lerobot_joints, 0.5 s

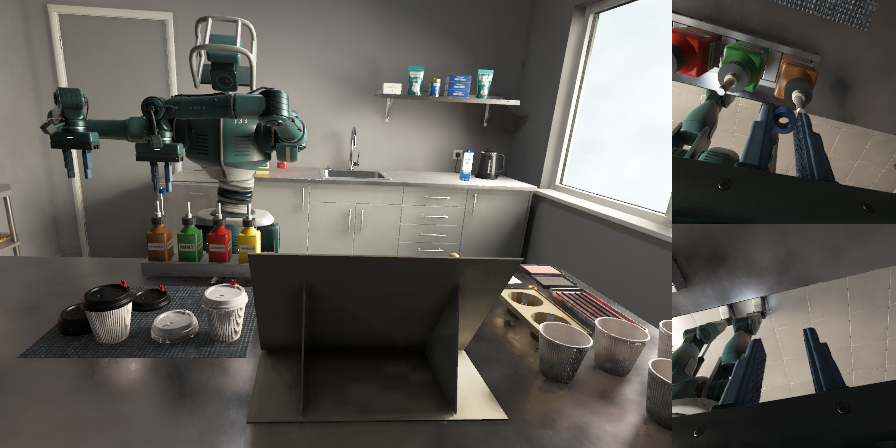R joints 115 95 -94 131 -77 107 38, 278 -379 262, 0 0 -100, 1 -100 0, 36. L joints 108 -4 -95 86 108 -85 92, 367 -113 248, 0 0 -100, 4 -100 0, 20. Torso joints 507. Base. Camera 1457 291 467, -96 7 -27, 6 100 5
{"right_j1.pos": 115.1, "right_j2.pos": 95.3, "right_j3.pos": -93.8, "right_j4.pos": 131.4, "right_j5.pos": -77.3, "right_j6.pos": 107.5, "right_j7.pos": 37.7, "right_grip.pos": 32, "left_j1.pos": 107.7, "left_j2.pos": -4.2, "left_j3.pos": -94.6, "left_j4.pos": 86.3, "left_j5.pos": 108.2, "left_j6.pos": -85.5, "left_j7.pos": 91.6, "left_grip.pos": 18, "t1.pos": 506.9, "forward.pos": 0.0, "left.pos": 0.0, "turn_left.pos": 0.0}

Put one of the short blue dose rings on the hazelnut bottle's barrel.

{"right_j1.pos": 115.1, "right_j2.pos": 95.3, "right_j3.pos": -93.8, "right_j4.pos": 131.4, "right_j5.pos": -77.2, "right_j6.pos": 107.5, "right_j7.pos": 37.7, "right_grip.pos": 32, "left_j1.pos": 107.3, "left_j2.pos": -7.8, "left_j3.pos": -94.0, "left_j4.pos": 82.4, "left_j5.pos": 107.7, "left_j6.pos": -86.0, "left_j7.pos": 89.3, "left_grip.pos": 0, "t1.pos": 506.9, "forward.pos": 0.0, "left.pos": 0.2, "turn_left.pos": 0.0}
